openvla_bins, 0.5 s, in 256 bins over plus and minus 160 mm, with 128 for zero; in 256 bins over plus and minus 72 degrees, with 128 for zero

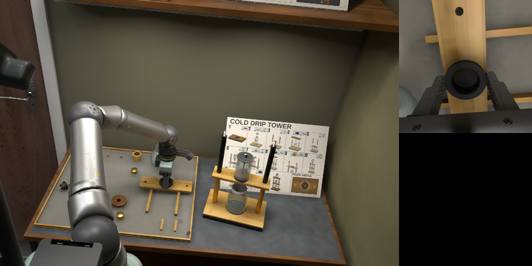R -133 190 1559, -8 80 59, -6 59 -81, 55. Base. Camera 1910, 8 -81 -59

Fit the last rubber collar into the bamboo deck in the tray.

128 132 131 128 128 128 104 128 128 128
